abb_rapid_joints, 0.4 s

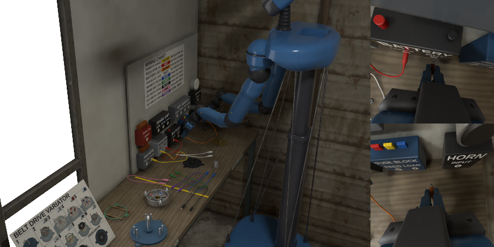R joints 8 4 94 9 -70 -17, 570 -254 90, 49 7 -87, 14 -99 0, 10. L joints -30 23 63 -17 -61 35, 613 -30 60, 50 0 -87, 1 -100 0, 10. Torso joints 788. Base. Camera -474 2189 1256, 40 -82 -41, -90 -44 1
T_ROB_R: MoveAbsJ [8.2,4.3,94.4,8.7,-70.1,-17.2], vmax, fine, tool0;
T_ROB_R: g_MoveTo 10.4;
T_ROB_L: MoveAbsJ [-30.2,22.8,63.4,-16.8,-61.0,35.4], vmax, fine, tool0;
T_ROB_L: g_MoveTo 10.5;
Set_torso [787.7];
Set_base [0.0,0.0,0.0];

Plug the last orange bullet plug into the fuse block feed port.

T_ROB_R: g_MoveTo 0.5;
T_ROB_L: MoveAbsJ [-30.0,23.2,62.9,-16.7,-60.8,35.2], vmax, fine, tool0;
T_ROB_L: g_MoveTo 0.0;
Set_base [0.1,-0.1,0.0];
